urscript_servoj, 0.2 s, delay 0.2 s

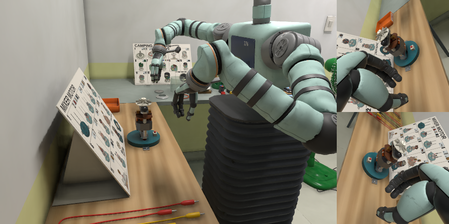R joints 70 85 -63 131 101 -53 19, 408 -173 188, 1 0 -100, 51 86 1, 25, tips 13 21 104, 20 58 105, 6 58 106. L joints 23 60 2 125 118 -102 14, 401 256 188, 0 -1 -100, -47 88 0, 20, tips 13 -23 104, 21 -56 106, 6 -56 106. Torso joints 231. Base. Camera 595 889 452, -21 -91 -36, -98 21 4
servoj([1.2260, 1.4794, -1.0975, 2.2930, 1.7647, -0.9192, 0.3395]) # right
rq_move(176) # right
set_thumb([0.013, 0.021, 0.104]) # right
set_index([0.020, 0.058, 0.105]) # right
set_middle([0.006, 0.058, 0.106]) # right
servoj([0.4091, 1.0461, 0.0311, 2.1797, 2.0682, -1.7817, 0.2391]) # left
rq_move(193) # left
set_thumb([0.013, -0.023, 0.104]) # left
set_index([0.021, -0.056, 0.106]) # left
set_middle([0.006, -0.056, 0.106]) # left
set_torso([0.231])
set_base([0.000, 0.000, 0.0000])

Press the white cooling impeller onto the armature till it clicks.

servoj([1.2012, 1.5224, -1.0871, 2.2849, 1.8536, -0.9062, 0.1968]) # right
rq_move(175) # right
set_thumb([0.013, 0.020, 0.104]) # right
set_middle([0.006, 0.059, 0.105]) # right
servoj([0.4104, 1.0465, 0.0297, 2.1792, 2.0678, -1.7823, 0.2398]) # left
rq_move(192) # left
set_thumb([0.013, -0.024, 0.104]) # left
set_middle([0.006, -0.055, 0.106]) # left
set_base([0.000, 0.000, -0.0004])
